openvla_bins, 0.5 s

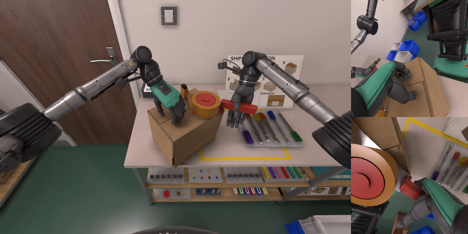R 218 12 553, -28 93 -24, 15 29 95, 96, tips 15 -12 123, 21 106 124, 4 106 125, -13 106 121, -28 104 102. L -28 1 543, 3 64 76, -78 -46 42, 41, tips 15 -19 124, 20 -75 125, 4 -76 125, -13 -77 121, -28 -79 109. Base. Head 0 45. Camera 1431, 0 -69 -72

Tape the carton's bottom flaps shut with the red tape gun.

128 128 128 128 128 128 188 128 128 128 130 101 132 128 105 127 126 103 128 124 106 134 128 128 128 128 128 128 112 128 128 128 128 128 128 128 128 128 128 128 128 128 128 128 128 128 128 128 128
